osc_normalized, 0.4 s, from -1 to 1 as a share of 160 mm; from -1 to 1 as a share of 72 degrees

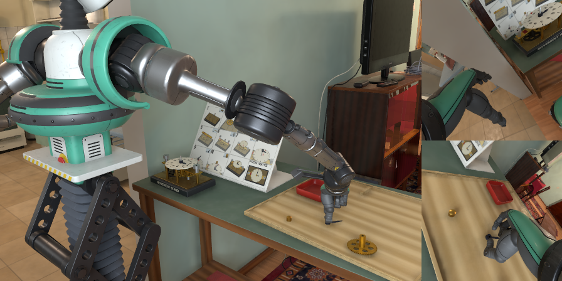R 455 -450 845, 1 0 -100, 87 50 1, 13, tips 17 27 106, 17 66 108, 7 44 65, -10 42 58, -22 41 53. L 229 381 942, 0 1 -100, -100 0 0, 96, tips 15 12 123, 21 -106 124, 4 -106 125, -13 -107 122, -28 -104 102. Base. Camera -470 -890 1390, 69 66 -29, 68 -73 -5

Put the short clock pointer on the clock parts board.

[-0.030, 0.414, 0.124, -0.001, -0.001, -0.021, 0.69, 0.000, 0.000, 0.000, 0.000, 0.000, 0.000, -0.006, -0.005, 0.034, 0.001, -0.005, 0.034, 0.007, -0.017, 0.026, 0.000, 0.000, 0.000, 0.000, 0.000, 0.000, -1.00, 0.000, 0.000, 0.000, 0.000, 0.000, 0.000, 0.000, 0.000, 0.000, 0.000, 0.000, 0.000, 0.000, 0.000, 0.000, 0.000, 0.000, 0.000]
